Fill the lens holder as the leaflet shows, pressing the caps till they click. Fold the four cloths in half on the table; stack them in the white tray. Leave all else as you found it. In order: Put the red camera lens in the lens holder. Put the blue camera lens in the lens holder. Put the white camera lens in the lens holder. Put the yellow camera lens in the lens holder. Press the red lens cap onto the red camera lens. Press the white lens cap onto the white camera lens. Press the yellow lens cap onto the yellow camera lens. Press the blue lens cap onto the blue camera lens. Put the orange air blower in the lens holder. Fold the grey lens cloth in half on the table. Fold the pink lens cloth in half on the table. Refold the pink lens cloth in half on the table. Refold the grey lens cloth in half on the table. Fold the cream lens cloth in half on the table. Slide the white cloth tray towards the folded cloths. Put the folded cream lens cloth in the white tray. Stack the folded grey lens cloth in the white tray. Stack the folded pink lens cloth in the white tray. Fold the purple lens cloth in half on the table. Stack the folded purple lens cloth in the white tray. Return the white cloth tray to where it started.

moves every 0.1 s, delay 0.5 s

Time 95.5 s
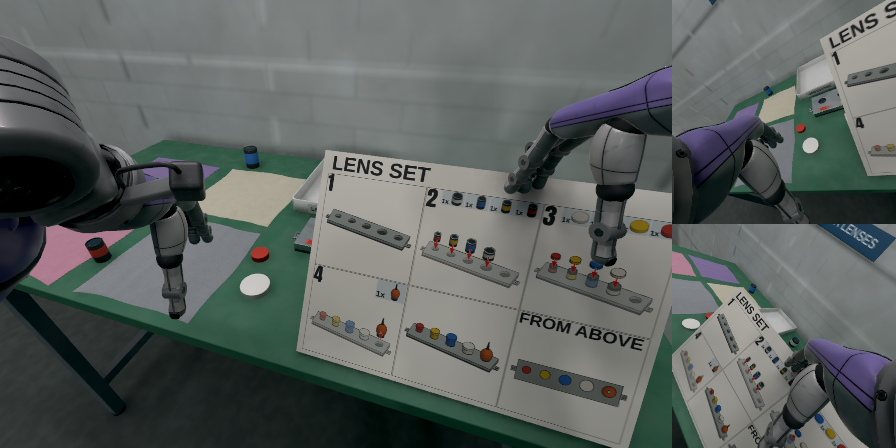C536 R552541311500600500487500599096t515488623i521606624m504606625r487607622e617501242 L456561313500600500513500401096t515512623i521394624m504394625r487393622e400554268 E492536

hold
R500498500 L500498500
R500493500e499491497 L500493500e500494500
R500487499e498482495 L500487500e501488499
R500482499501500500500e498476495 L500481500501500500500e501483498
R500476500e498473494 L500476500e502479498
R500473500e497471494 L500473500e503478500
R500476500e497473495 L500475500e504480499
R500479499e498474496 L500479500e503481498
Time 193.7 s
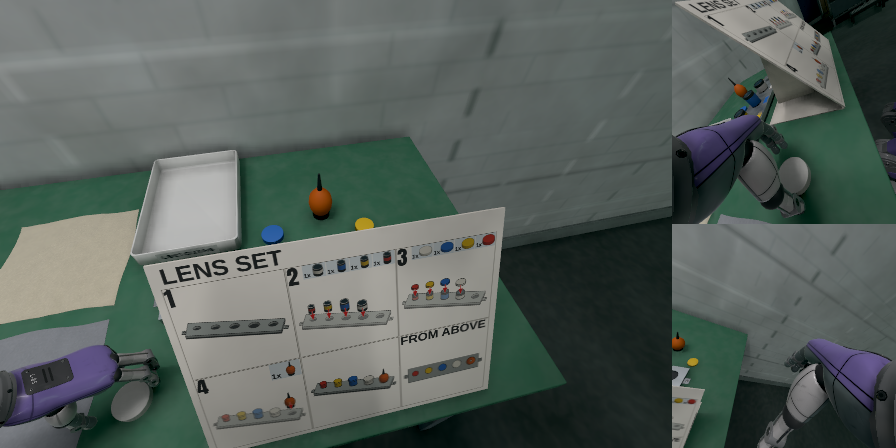C550 R579510301500600500521500598096t515488623i521606624m504606625r487607622e603477209 L419626272500600500426500432072t515497625i524410625m506410626r490460566e377530207 E512550

L500504500
L500502500
hold
hold
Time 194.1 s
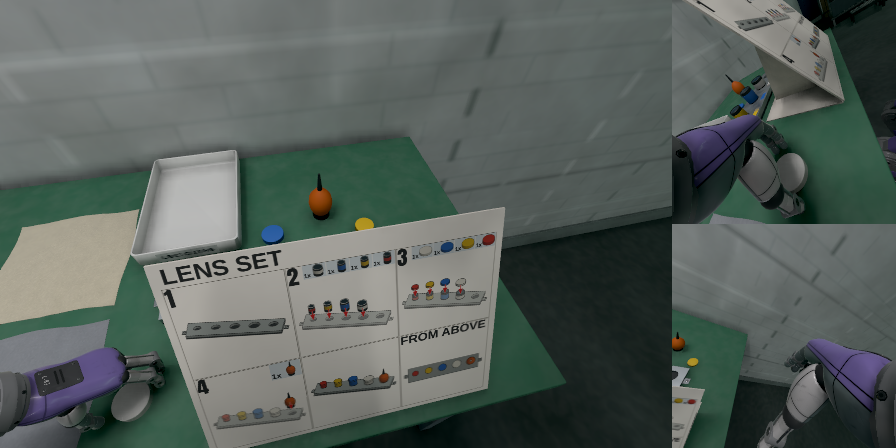C550 R579510301500600500521500598096t515488623i521606624m504606625r487607622e603477209 L420629273500600500426500432072t515497625i524410625m506410626r490460566e377532208 E512550

Lt500495500i500505500m500505500
hold
Li500505500
Lt500496500i500505500m500505500
Lt500496500i500505500m500505500
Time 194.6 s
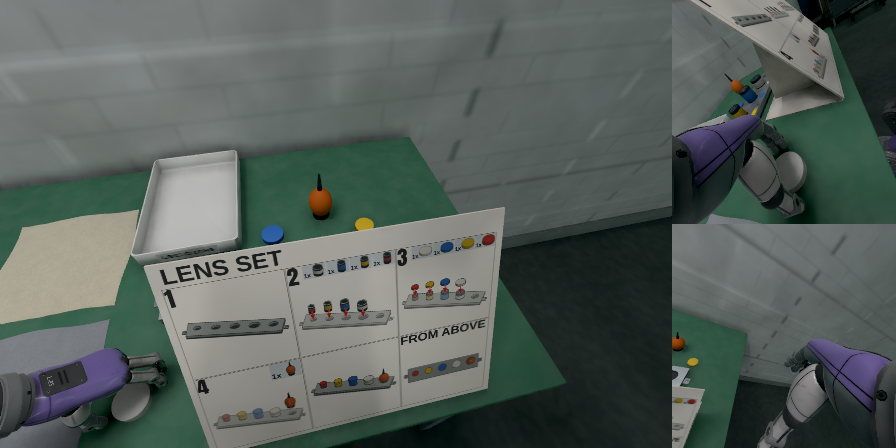C550 R579510301500600500521500598096t515488623i521606624m504606625r487607622e603477209 L420630273500600500426500432072t515497625i524410625m506410625r490460566e377533209 E512550

Lt500496500i500505500m500505500
Lt500496500i500505500m500505500
Lt500496500i500505500m500505500
Lt500496500i500505500m500505500
Lt500501500i499500500m500505500
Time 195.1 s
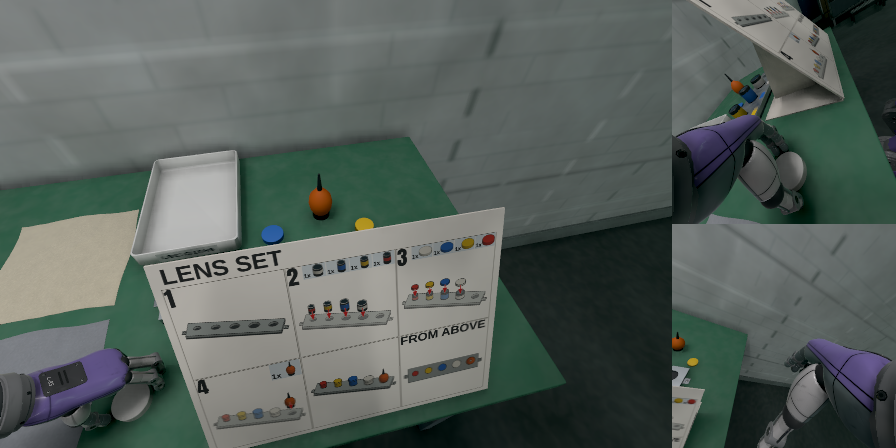C550 R579510301500600500521500598096t515488623i521606624m504606625r487607622e603477209 L420630273500600500426500432059t515490625i524418625m506414625r490460566e377533209 E512550

Lm500505500
Lm500505500
Lm500505500
Lm500505500
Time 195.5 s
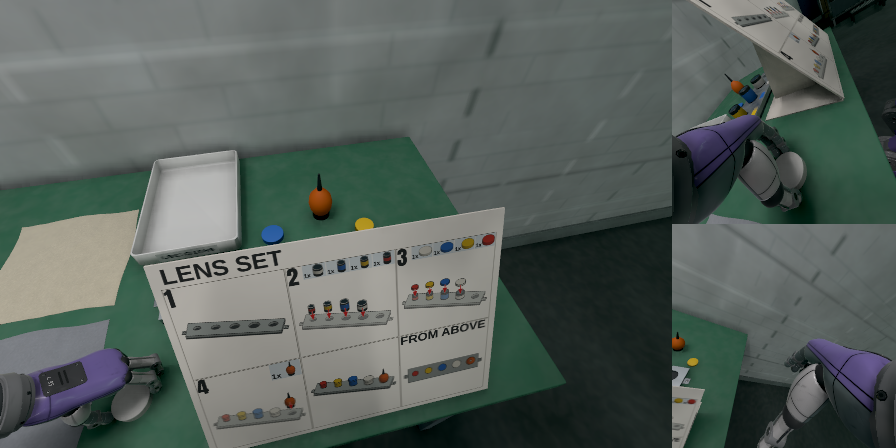C550 R579510301500600500521500598096t515488623i521606624m504606625r487607622e603477209 L420630273500600500426500432053t515488625i524422625m506417625r490460566e377533209 E512550

Lm500506500
L499501500
Lt500493500i500503500m500504499
Lt501477497i500511499m500510497r500500498
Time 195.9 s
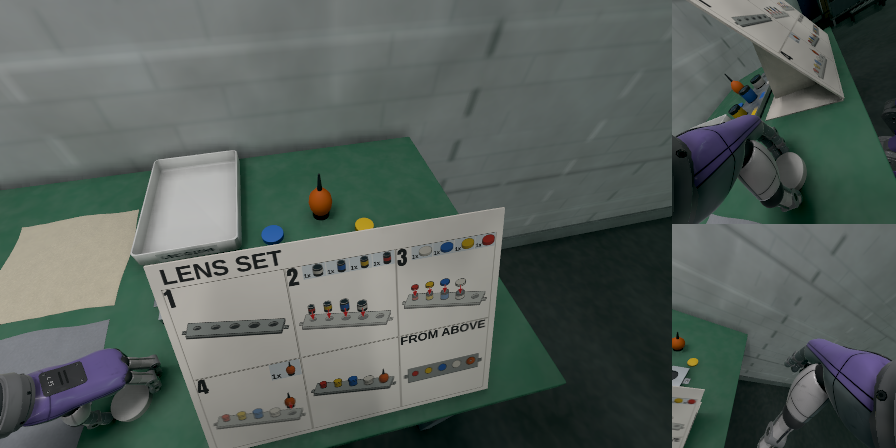C550 R579510301500600500521500598096t515488623i521606624m504606625r487607622e603477209 L420630273500600500426500432053t515489625i523421625m506421626r490460566e377533209 E512550

Lt503463491i499518496m499517494r500500497
L500499500t503460488i498519495m499520493
L500497500t503459488i498521495m499522493r500500497
L501496500r500500497
L501495500
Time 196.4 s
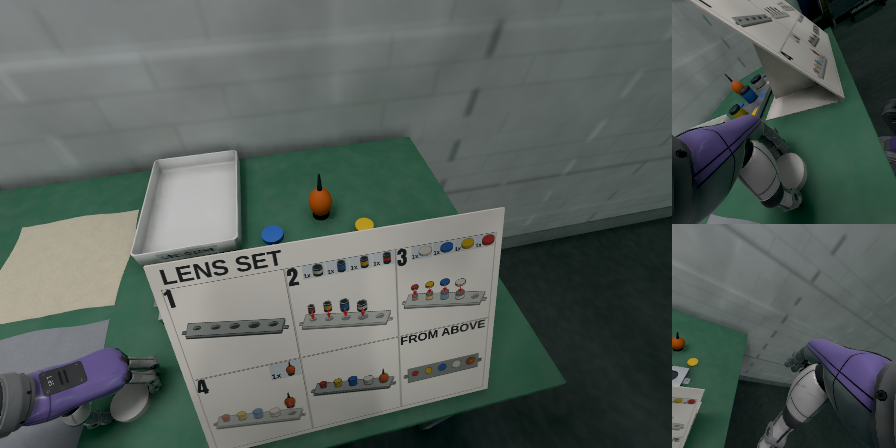C550 R579510301500600500521500598096t515488623i521606624m504606625r487607622e603477209 L420630273500600500426500432049t515487625i523423625m507423625r490460566e377533209 E512550

L501495500t503459487r500500497
L501495500
L500493500m500520493r500499497
L500489501
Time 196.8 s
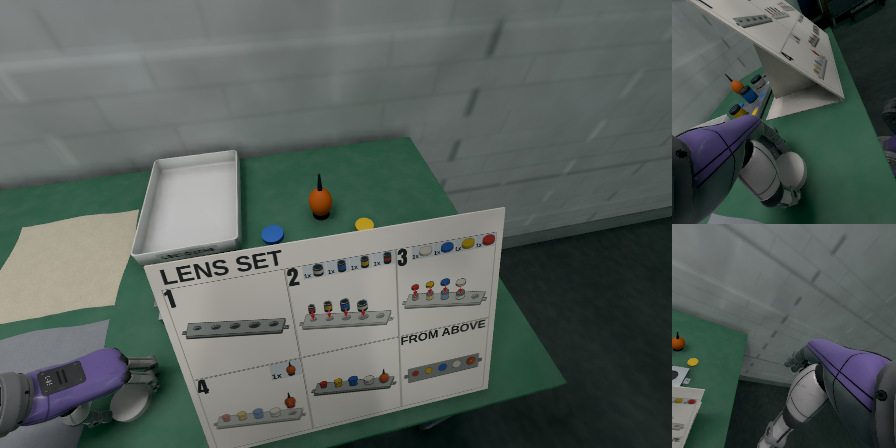C550 R579510301500600500521500598096t515488623i521606624m504606625r487607622e603477209 L420629273500600500426500432046t515486625i524424625m506425625r490460562e377532208 E512550

L500487502t503463489i497519496m500519494r500499498
L500487502t502471493i498515497m500515495r500499498
L498487509500502500500e500498499
L495485521500506500500r500499499e496503510
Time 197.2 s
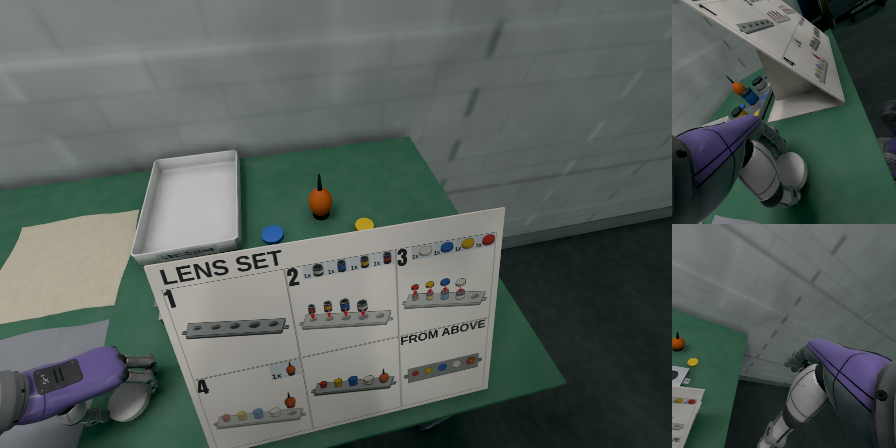C550 R579510301500600500521500598096t515488623i521606624m504606625r487607622e603477209 L420627273500600500426500432046t515486625i524424625m506425625r490460558e377531207 E512550

L493484530500510500500t503466492i498517497m500517495r500499500e492505520
L493484533500511500500t503463490i498519496m500519494e491505525
L492484533500511500500t504459487i497521495m500520493e492506526
L492484531500511500500e493506525
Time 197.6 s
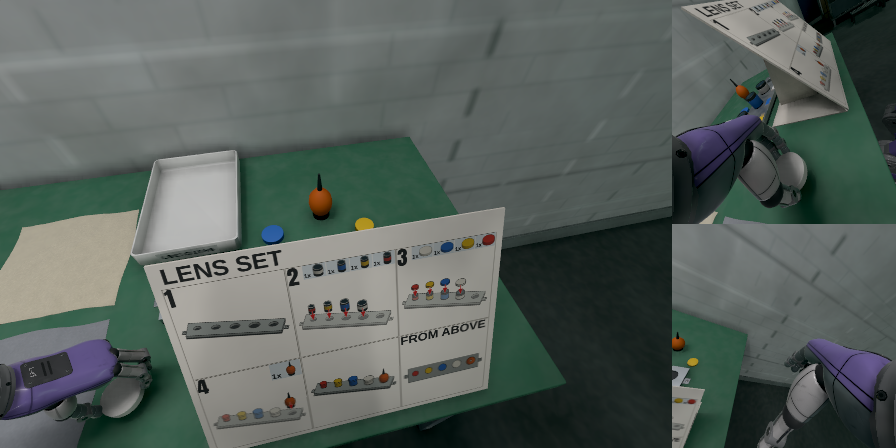C550 R579510301500600500521500598096t515488623i521606624m504606625r487607622e603477209 L420621274500600500426500433047t515486624i524424625m506425625r490458556e378528206 E512550

L494487524500508500500e495504520
L497494512e498503511
hold
hold
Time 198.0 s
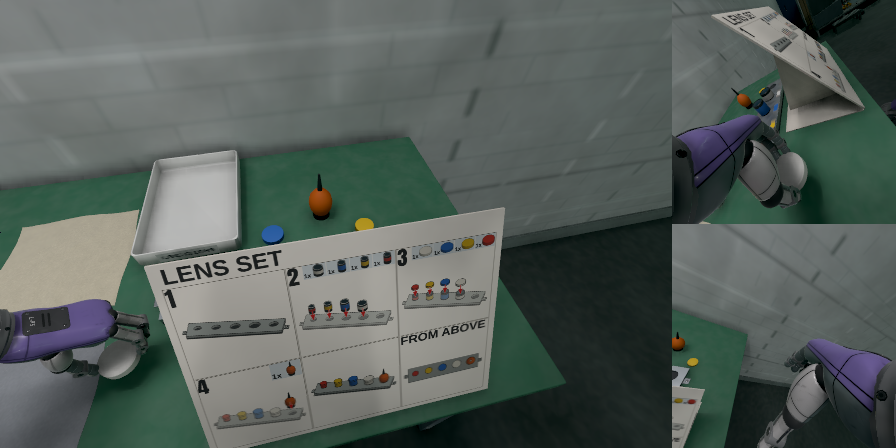C550 R579511301500600500521500598096t515488623i521606624m504606625r487607622e603477209 L416614288500600500416500445046t515486624i524424625m506425625r490457556e375531216 E512550

Lt503467492i498517496m500517495r500499499
L500500500t502471494i498515497m500515496
L501500502500501500500
L506499513500505500500t502470493
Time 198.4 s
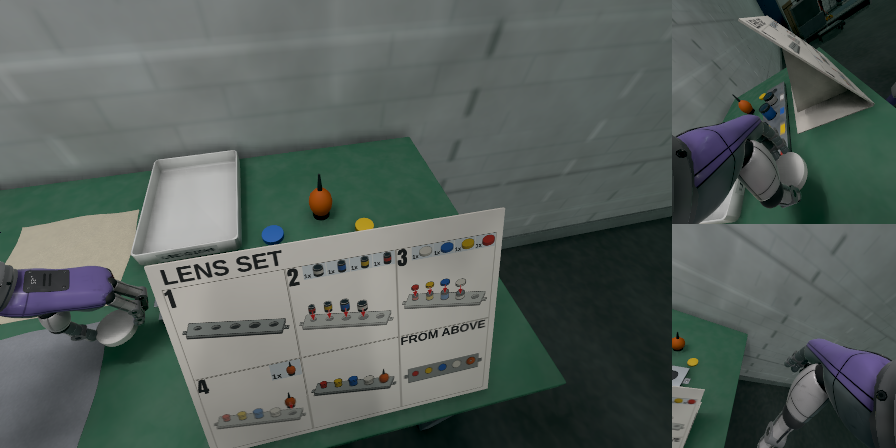C550 R579511301500600500521500598096t515488623i521606624m504606625r487607622e603477209 L415611294500600500413500452046t515486624i524424625m506425625r490457556e373532221 E512550

L511498525500509500500
L514496532500510500500t503466491i498517496m500517494r500500501
L514495534500510500500t503463490i498519496m500519494
L514495534501511500500t503459488i498521495m500520493
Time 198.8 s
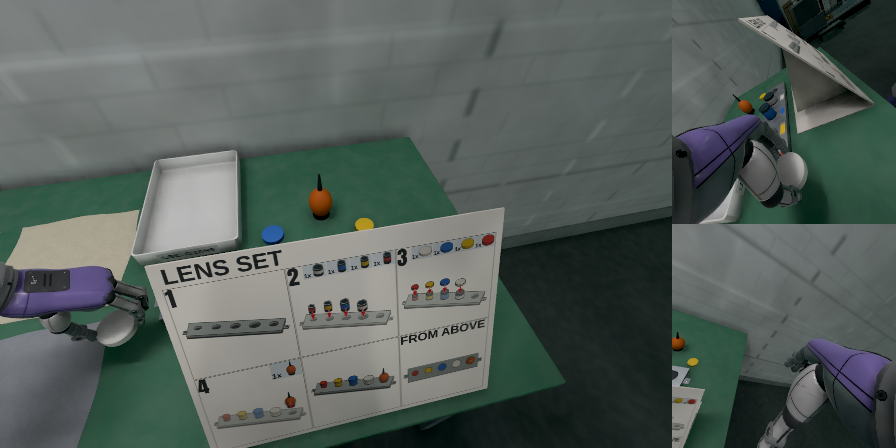C550 R579511301500600500521500598096t515488623i521606624m504606625r487607622e603477209 L415611294500600500412500452047t515486625i523424625m506425625r490456555e373532222 E512550

L515496534501511500500
L515497534500510500500t503459487
L517497532500510500500
L526498525500508500500
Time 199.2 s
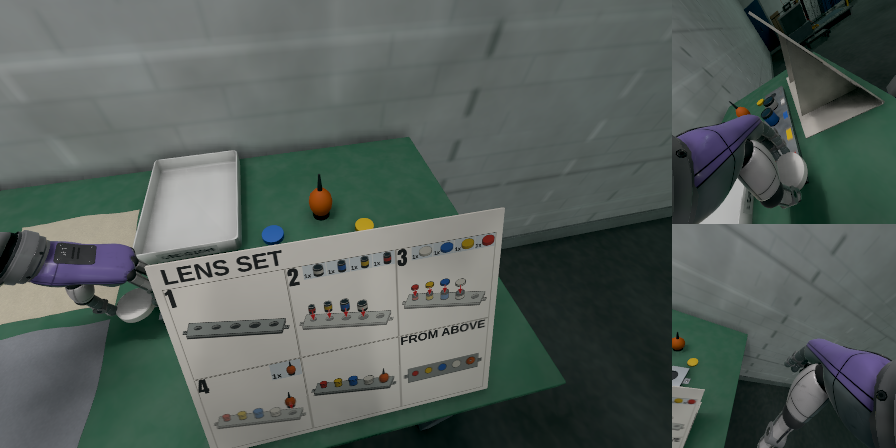C550 R579511301500600500521500598096t515488623i521606624m504606625r487607622e603477209 L420610307500600500407500464047t515486624i523424625m506425625r490456556e372533238 E512550

L536498516500506500500
L541498512501505500500
L543498511501506500500t503467492i498517496m500517495r500500499
L543499511500506500500t502471494i498515497m500515496e519495536
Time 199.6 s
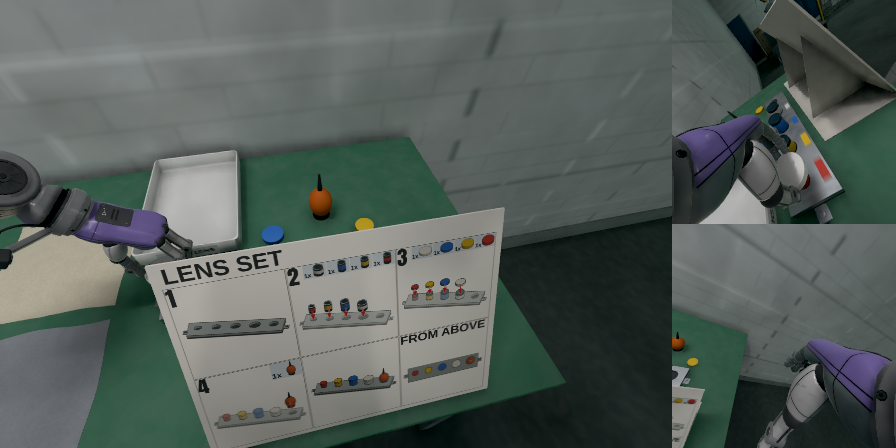C550 R579511301500600500521500598096t515488623i521606624m504606625r487607622e603477209 L429608322500600500402500481046t515486624i524424625m506425625r490456556e375531258 E512550

L543500513500505500500
L541499514501505500500
L542499513501506500500
L543500513500506500500t503466491i498517496m500516495r500500501
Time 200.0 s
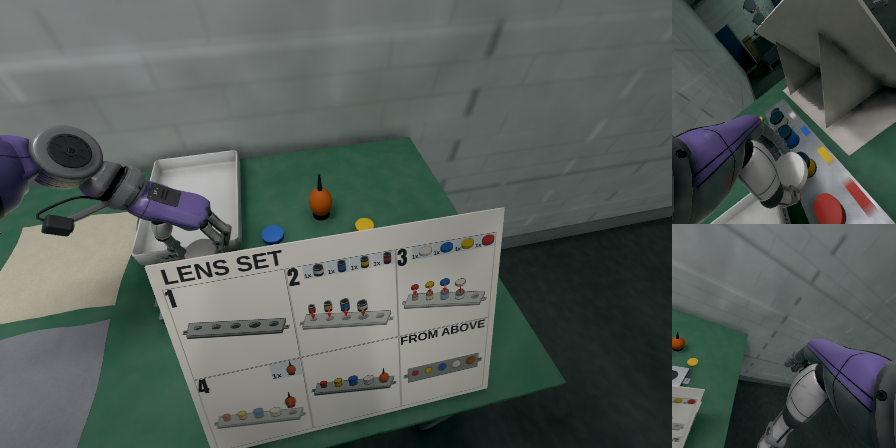C550 R579511301500600500521500598096t515488623i521606624m504606625r487607622e603477209 L444607327500600500401500489046t515486624i524424625m506425625r490456556e381530273 E512550

L542502511500505500500t503462490i498519496m500518494
L538504505500504499500t504458487i498521495m499520493e526500524
L533506499500504499500e522499518
L531507496501504500500t504459487e521501516
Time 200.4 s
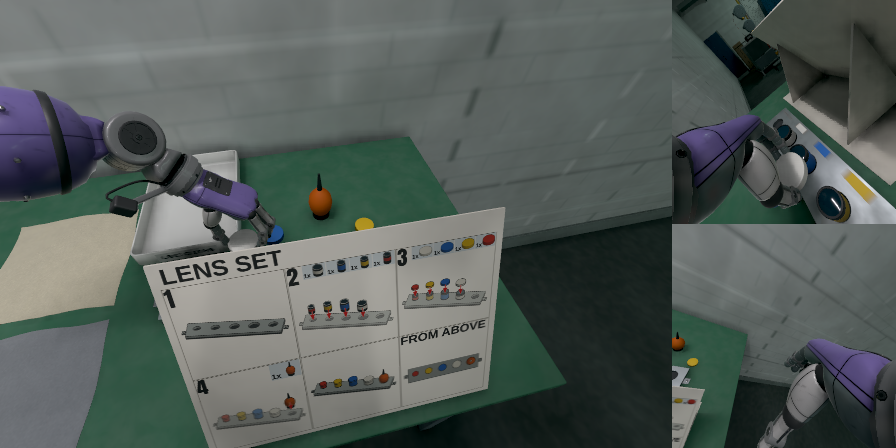C550 R579510301500600500521500598096t515488623i521606624m504606625r487607622e603477209 L462607333500600500400500497047t515487625i523424625m506425626r490456555e391528287 E512550

L529507495501503500500m500520493e520502514
L519508496
L509507497
L503509496t502467492i498518496m501517495r500500499
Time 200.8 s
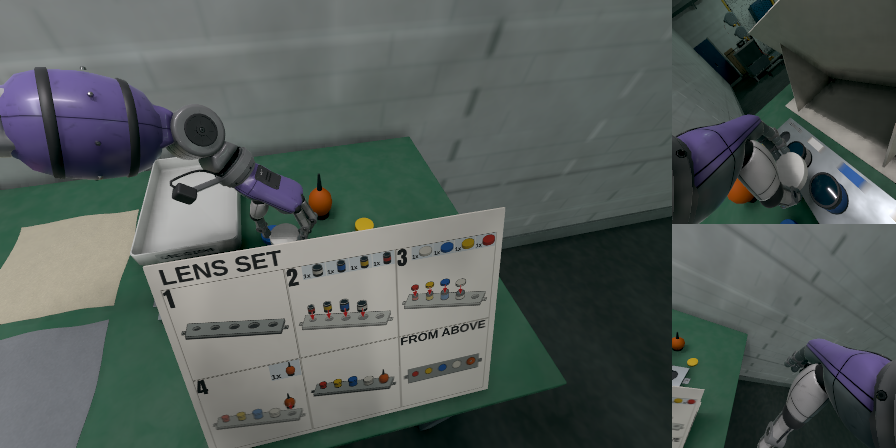C550 R579510301500600500521500598096t515488623i521606624m504606625r487607622e603477209 L479609335500600500400500504046t515486624i524424625m506425625r490456556e402529298 E512550

L502508496t502471494i498516497m501515496
L501505498
Lt502470493
hold
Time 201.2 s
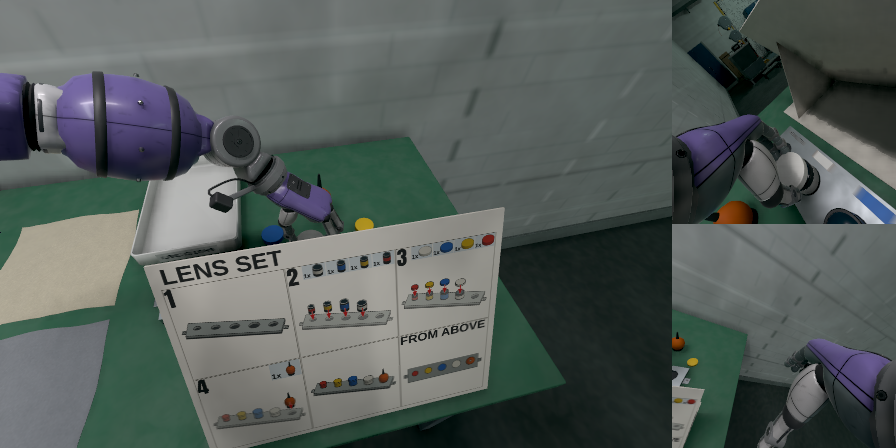C550 R579511301500600500521500598096t515488623i521606624m504606625r487607622e603477209 L487612333500600500400500507046t515486624i524424625m506425625r490456556e408530303 E512550

hold
Lt503466491i498517496m499516494r500500501
Lt503462489i498519495m499518493
Lt504459488i497521495m499520493
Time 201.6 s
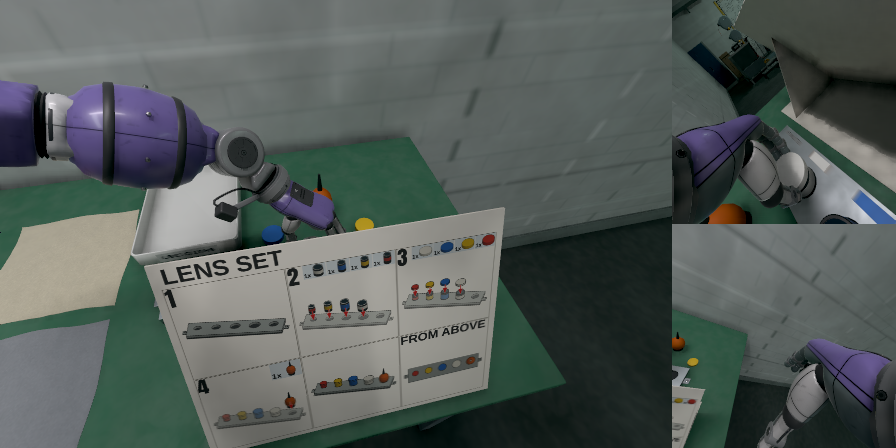C550 R579511301500600500521500598096t515488623i521606624m504606625r487607622e603477209 L488614332500600500400500507047t515487624i524424625m507425626r490456555e409531303 E512550

Lt504459487
hold
hold
L501503501
L502505501t503462489i499520495m500518494
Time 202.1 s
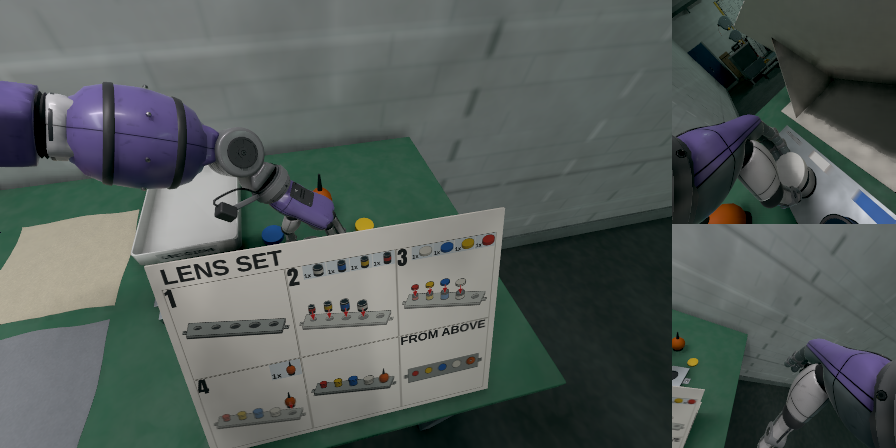C550 R579511301500600500521500598096t515488623i521606624m504606625r487607622e603477209 L488614332500600500400500507046t515486624i524425625m506425625r490456556e409531303 E512550

Lt502470493i499515497m501514496r500500499
L500501500
hold
hold
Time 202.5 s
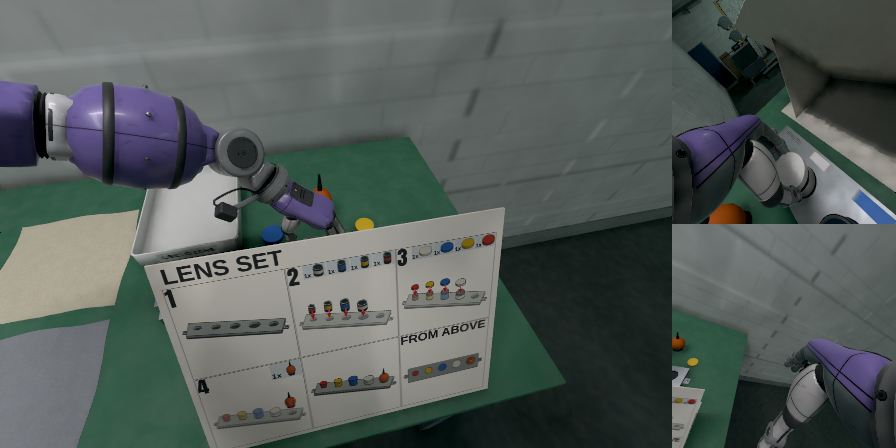C550 R579511301500600500521500598096t515488623i521606624m504606625r487607622e603477209 L488615333500600500400500507046t516486624i523424625m506425625r490456556e409531303 E512550

hold
L499501500
L499502501t502466492i498517496m499516495r500500501
L500502501t503462489i497519495m499518494
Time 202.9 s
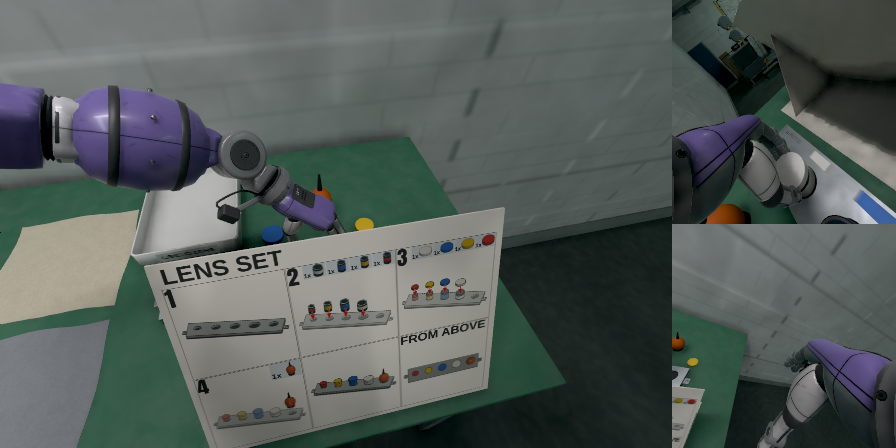C550 R579511301500600500521500598096t515488623i521606624m504606625r487607622e603477209 L488616333500600501400500507047t516486624i524424625m507425626r490456555e410532303 E512550

L500503500t503459487i497521494m499520493
L500504500
L500504500i498521495
L501504501
L500504501
L500506500
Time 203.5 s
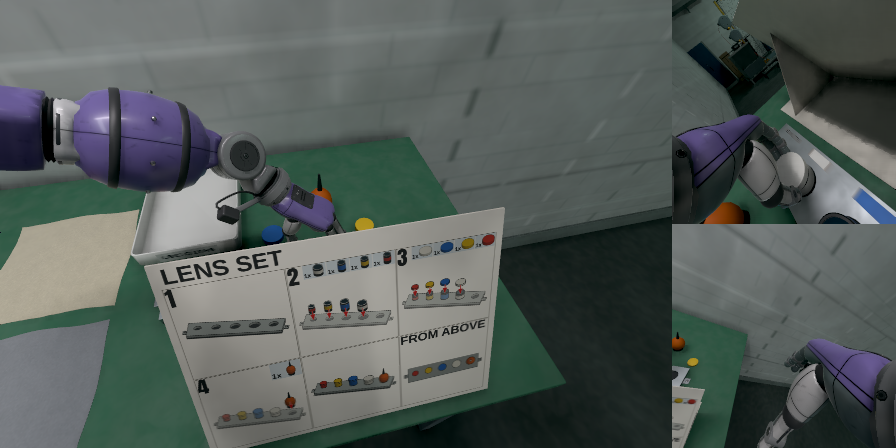C550 R579511301500600500521500598096t515488623i521606624m504606625r487607622e603477209 L488616333500600500400500507046t515486624i523424625m506425626r490456556e410533303 E512550

L500507500
L499508500
L499508500
hold
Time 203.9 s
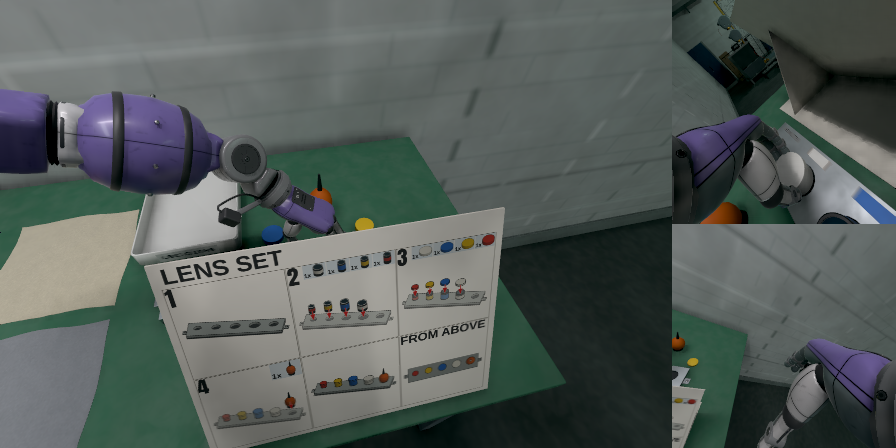C550 R579510301500600500521500598096t515488623i521606624m504606625r487607622e603477209 L488618333500600501400500507046t516486624i523424625m506425625r490456556e410533304 E512550

hold
hold
L499505500
L499503500
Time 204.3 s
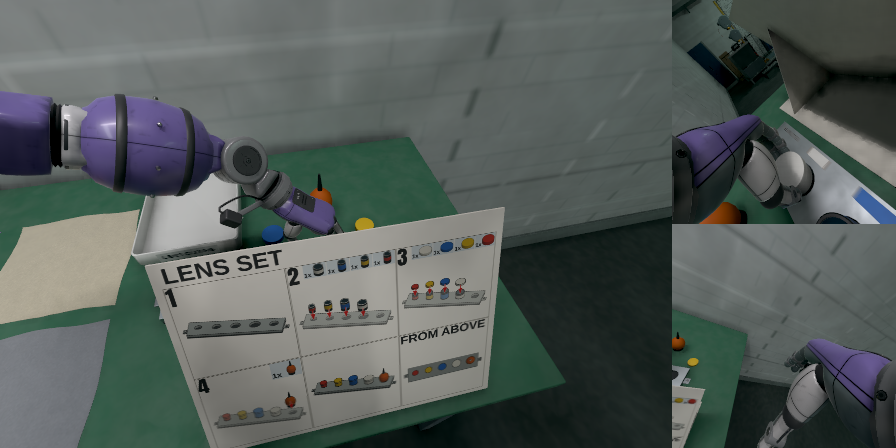C550 R579511301500600500521500598096t515488623i521606624m504606625r487607622e603477209 L488618333500600501400500507046t516486624i523425625m506426625r490456556e410534304 E512550

L499502500
L500500500
L500499500
L500497500
L500496500
L500495500e499495500
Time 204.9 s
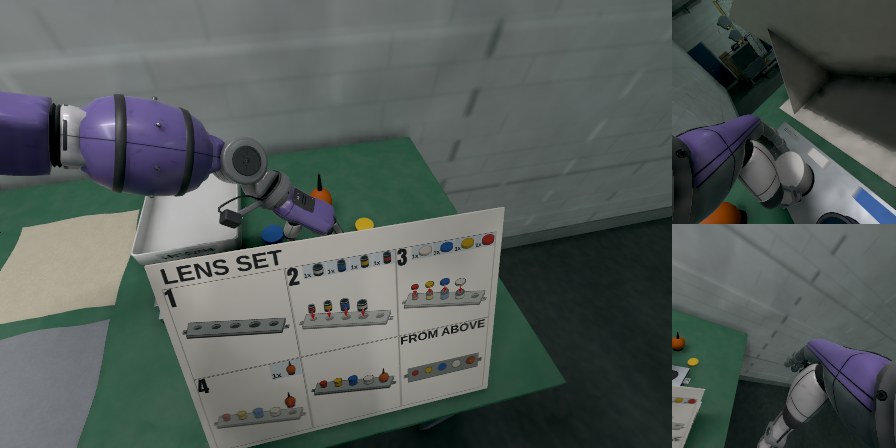C550 R579511301500600500521500598096t515488623i521606624m504606625r487607622e603477209 L488618333500600501400500507046t516486624i523425625m506426625r490456556e410534303 E512550

L500496500t501466491i498517496m500515495r500500499e501496501
Lt500470494i498515497m501513497e500498500
hold
Lt502466492i498517496m500516495
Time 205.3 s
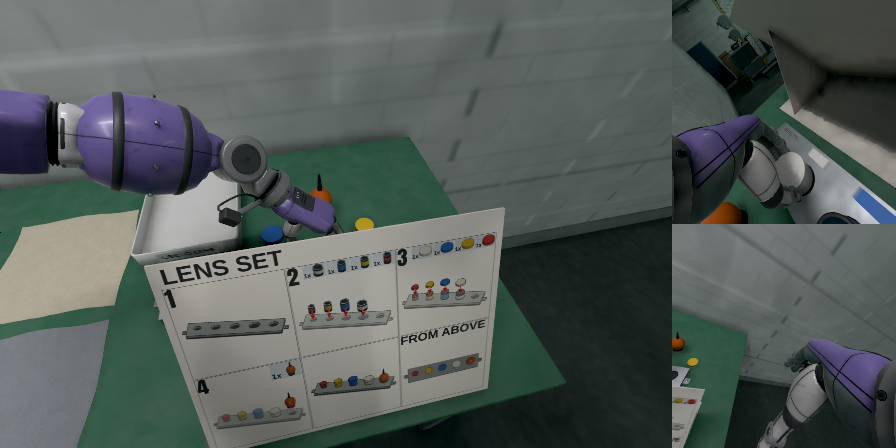C550 R579510301500600500521500598096t515488623i521606624m504606625r487607622e603477209 L488617333500600500400500507046t515486624i523424625m506426625r490456556e410533303 E512550

Lt503470494i499515497m500514496
Lt504470493r500500501
Lt504466492i498517497m499516495
Lt505462490i497519496m499518494
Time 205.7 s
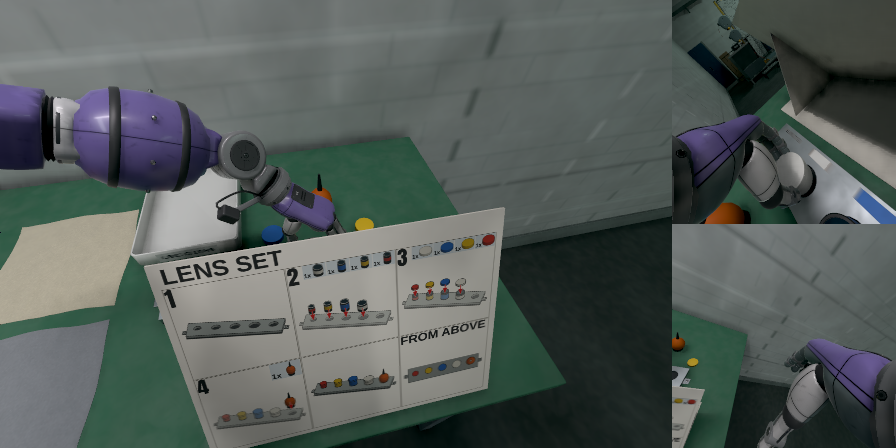C550 R579510301500600500521500598096t515488623i521606624m504606625r487607622e603477209 L488616333500600501400500507047t513486624i523424625m507425626r490456555e410532303 E512550

Lt505459488i497521495m499520493
L500502500
L500503500
L500504500
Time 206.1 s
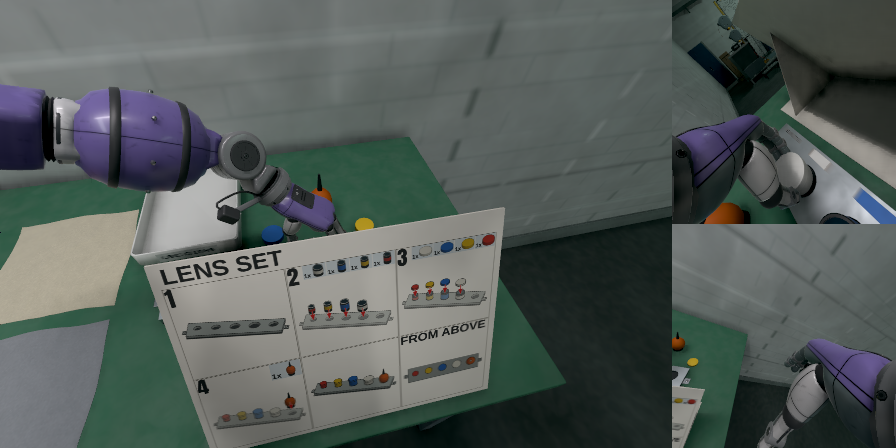C550 R579510301500600500521500598096t515488623i521606624m504606625r487607622e603477209 L488616333500600501400500507047t514486624i524424625m507425626r490456556e410532303 E512550

L500504500
L500504500t505462489i498520495m500518494
L500504500t504468492i498516496m500515495r500500499
Lt504465491i498518496m500517495
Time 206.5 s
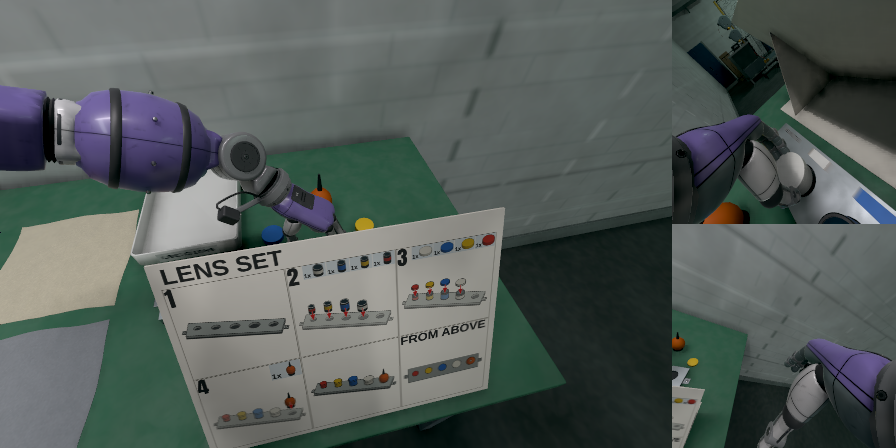C550 R579510301500600500521500598096t515488623i521606624m504606625r487607622e603477209 L488617333500600500400500507046t514486624i523424626m506425626r490456556e410533303 E512550

Lt504461489i498520495m499519494
Lt504459487i498521494m499519493
Lr500500501
L499504500t503468493i498516497m500515496
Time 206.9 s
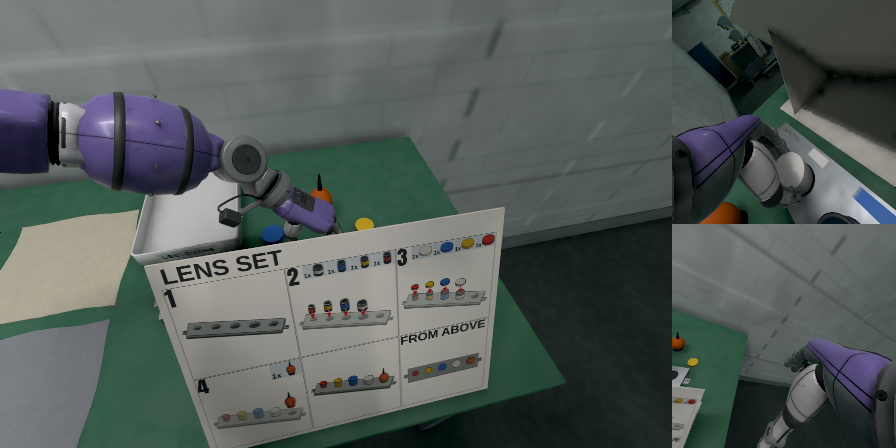C550 R579510301500600500521500598096t515488623i521606624m504606625r487607622e603477209 L488618333500600501400500507047t515486624i523424625m507425625r490456555e410533304 E512550

Lt501489499i499505499m500505499r500501500
Lt500501500i500499500m500499500r500500499
Lt500501500i500499500m500499500
L499503499499500500500t500502500i500498500m500498500
Lt500502500i500498500m500498500
Lt500504500i500495500m500494500r500501502
L500500500t500506500i500491500m500489500r500503506
Lt500504500i500493500m500491500r500503507
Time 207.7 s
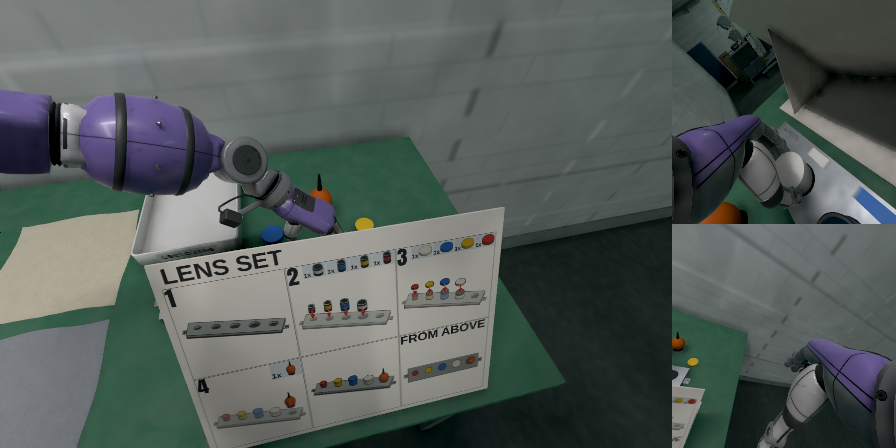C550 R579511301500600500521500598096t515488623i521606624m504606625r487607622e603477209 L488618333500600501400500507050t515488624i524423625m506424625r490457555e410534304 E512550

Lm500496500r500502508
L500499500t500499500
L500494500t500499500r500500504
L500488501
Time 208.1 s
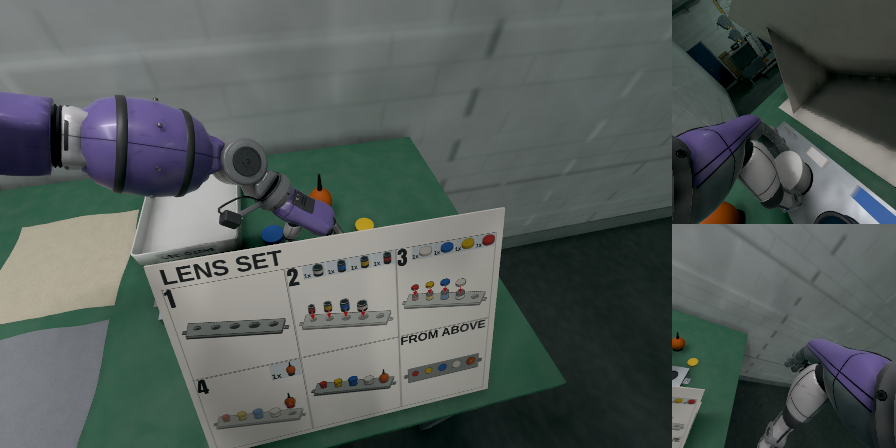C550 R579510301500600500521500598096t515488623i521606624m504606625r487607622e603477209 L488619333500600500400500507057t515491624i524419625m506419626r490457556e410534303 E512550

L500486501
L500486501
L500486501e499490500
L500488501
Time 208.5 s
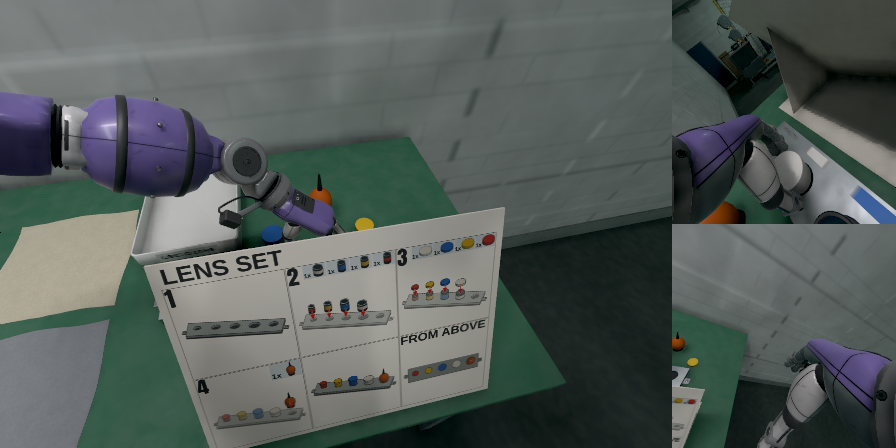C550 R579510301500600500521500598096t515488623i521606624m504606625r487607622e603477209 L488618333500600500400500507065t515494624i524414625m506413626r490460564e410533303 E512550

L501492501
hold
hold
hold
